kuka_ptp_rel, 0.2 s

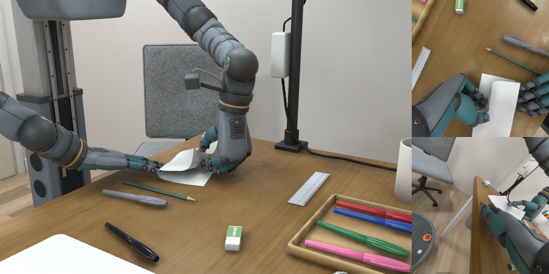R joints 8 59 -64 98 -62 20 85, 257 -131 703, 7 22 -97, 27 93 23, 30, tips 55 104 74, 26 143 98, 4 154 102, -18 145 98, -40 123 85. L joints 50 -2 -61 46 51 -84 16, 396 -9 757, -68 19 -71, -62 36 69, 15, tips 10 -11 125, 20 -40 122, 5 -42 123, -13 -47 122, -27 -49 110. Torso joints 754. Camera 869 -703 1085, -54 79 -30, 83 56 -2

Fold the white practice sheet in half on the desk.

R: PTP_REL {A1 0.98, A2 2.17, A3 -2.67, A4 3.28, A5 -3.00, A6 -2.83, A7 4.47}
R: GRIP(13.9)
R: SET_index({index_x 0.9, index_y 3.1, index_z -3.2})
R: SET_ring({ring_x -0.2, ring_y 1.9, ring_z -1.9})
L: PTP_REL {A1 -0.05, A2 0.06, A3 -0.02, A4 0.20, A5 -0.03, A6 -0.05, A7 0.12}
L: GRIP(15.2)
